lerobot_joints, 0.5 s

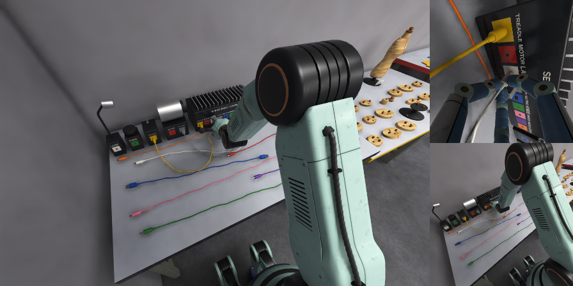R joints 3 25 118 4 -32 37, 610 -46 49, 85 -9 -52, 34 -66 67, 7, tips 0 -8 146, 15 9 147, -8 5 148. Torso joints 165. Base. Camera 53 181 593, 62 -24 -75, -37 -93 0
{"j1.pos": 3.2, "j2.pos": 24.6, "j3.pos": 118.1, "j4.pos": 3.8, "j5.pos": -32.4, "j6.pos": 37.4, "grip.pos": 5, "thumb_x.pos": 0.0, "thumb_y.pos": -8.5, "thumb_z.pos": 145.5, "index_x.pos": 15.2, "index_y.pos": 8.7, "index_z.pos": 146.9, "middle_x.pos": -7.6, "middle_y.pos": 5.3, "middle_z.pos": 147.7, "t1.pos": 164.8, "forward.pos": 0.0, "left.pos": 0.0, "turn_left.pos": 0.0}

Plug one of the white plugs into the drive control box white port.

{"j1.pos": 3.0, "j2.pos": 25.1, "j3.pos": 117.2, "j4.pos": 3.9, "j5.pos": -32.0, "j6.pos": 37.3, "grip.pos": 0, "thumb_x.pos": 0.0, "thumb_y.pos": -0.9, "thumb_z.pos": 142.1, "index_x.pos": 15.2, "index_y.pos": 8.5, "index_z.pos": 147.0, "middle_x.pos": 0.8, "middle_y.pos": -3.6, "middle_z.pos": 142.1, "t1.pos": 164.8, "forward.pos": -0.1, "left.pos": 0.0, "turn_left.pos": 0.0}
